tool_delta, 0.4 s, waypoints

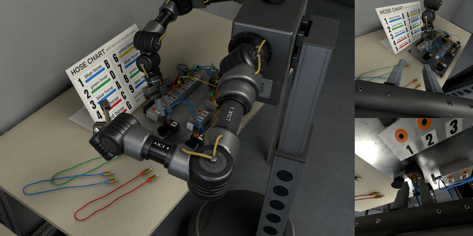R -32 1144 1313, 32 87 -39, 77 1 64, 22. L -163 904 976, 1 50 87, 100 0 -2, 40. Base. Camera 1232, 1 67 74, 100 -1 0

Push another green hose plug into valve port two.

R463500405500500500500 L500500500 B500500500
